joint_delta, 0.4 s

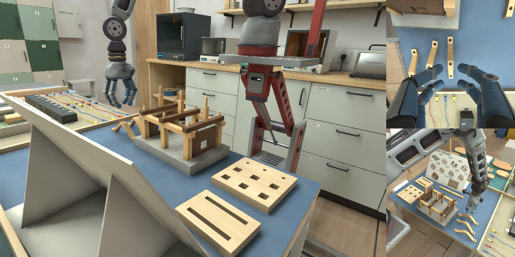R joints 29 56 100 0 24 -32, 662 -275 137, 0 0 -100, 100 4 0, 27, tips 18 -22 146, 18 22 147, -18 21 146, -18 -22 146. Torso joints 571. Base. Camera 1093 470 356, -70 -62 -36, -67 74 3

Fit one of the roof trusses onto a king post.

R502564470496466503499t500500500i500500500m500500500r500500500
